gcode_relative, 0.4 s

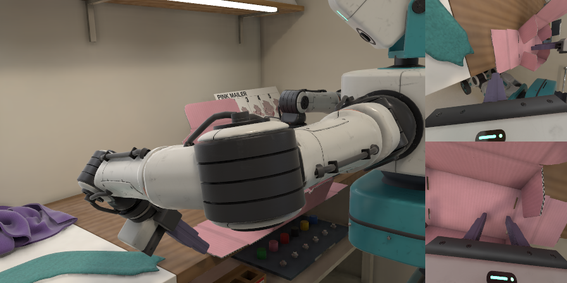R 359 -71 15, 1 0 -100, 6 -100 0, 56. L 317 333 43, -1 -71 -71, -1 -71 71, 0. Base. Camera -168 806 380, 67 -72 -20, -74 -67 -4

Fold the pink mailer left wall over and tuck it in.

T2 G91 G1 X-2.0 Y-5.8 Z-13.0
